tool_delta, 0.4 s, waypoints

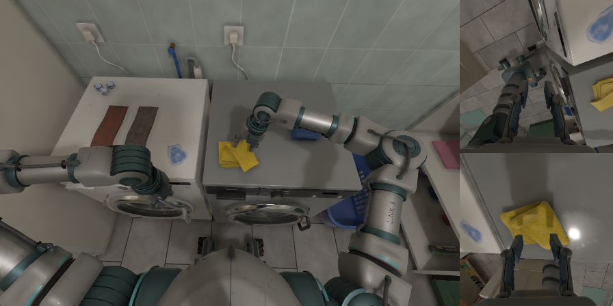R 53 631 384, -24 97 3, 95 24 -18, 50. L -191 568 169, 0 100 0, 45 0 89, 30. Base. Head 2 61. Camera 1559, 0 87 49, 100 0 0

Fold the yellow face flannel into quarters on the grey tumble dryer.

R488482508493507555497 L500500500
